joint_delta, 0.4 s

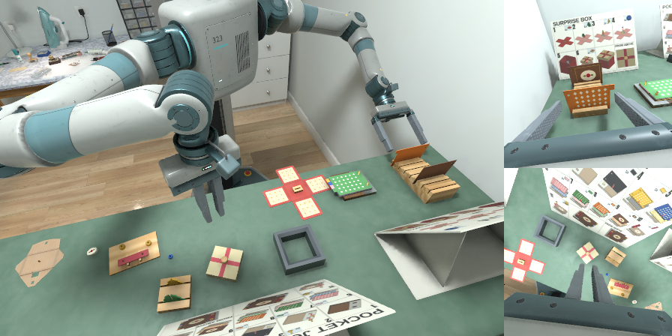R joints 96 67 -81 114 -83 103 60, 513 -407 260, 1 -2 -100, -21 -98 2, 18. L joints 48 70 -77 109 1 -12 71, 671 328 75, 79 -46 -41, -50 -87 0, 128. Torso joints 705. Base. Camera 804 -549 707, -52 46 -72, 70 71 -4

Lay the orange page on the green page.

L512472490473507498491500 B500500500
